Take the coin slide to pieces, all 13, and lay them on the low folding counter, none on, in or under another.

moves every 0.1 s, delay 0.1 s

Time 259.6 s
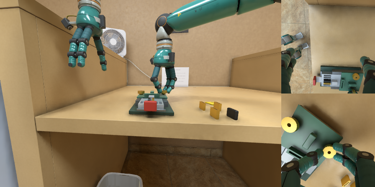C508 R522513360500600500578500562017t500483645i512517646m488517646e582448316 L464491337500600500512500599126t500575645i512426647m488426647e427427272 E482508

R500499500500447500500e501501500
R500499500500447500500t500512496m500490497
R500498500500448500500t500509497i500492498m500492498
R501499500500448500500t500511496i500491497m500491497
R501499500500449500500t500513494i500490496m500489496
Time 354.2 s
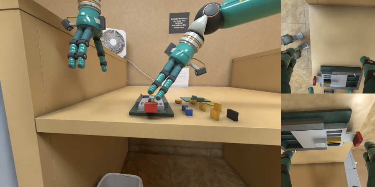C509 R511508337442581508488500401126t500416641i512583643m488583642e611448299 L464490338500600500512500599126t500575645i512426647m488426647e428425273 E482508

hold
hold
hold
hold
R498502500499500500500t500502502i500498501m500498501
R496505500497500500500t500507505i500494504m500494504
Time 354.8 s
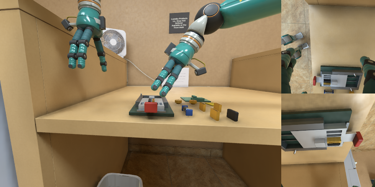C509 R511508337442581508488500401126t500398626i512602629m488602629e611448299 L464490338500600500512500599126t500575645i512426647m488426647e428425273 E482508

R495508501496499501500t500505504i500495503m500495503
R494510502496499501500t500505504i500492504m500495503
R495512501t500503503i500497501m500495502
R497512500498500500500t500503503i500496501m500495502
R499511500499500500500t500504503i500496502m500495503
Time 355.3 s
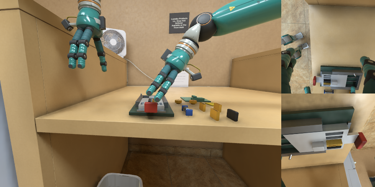C509 R509513337441581502489495401126t500405632i512593634m488595633e608450303 L464490338500600500512500599126t500575645i512426647m488426647e428425273 E482508

R500509500i500497502
R500507500t500510506i500492505m500492505
R500505500t500501501i500499501m500499501
Rt500509505i500492504m500492504
Rt500517508i500486507m500485507
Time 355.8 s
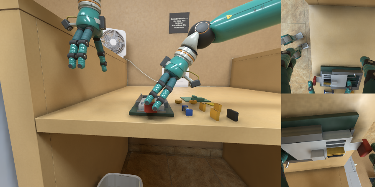C509 R508517337441581502489494401126t500413637i512587638m488587638e608452304 L464490338500600500512500599126t500575645i512426647m488426647e428425273 E482508

Rt500497499i500502499m500502499
Rt500492496i500505498m500507497
Rt500489493i500508495m500510494
Rt500494496m500506496
Rt500498498i500502498m500502498
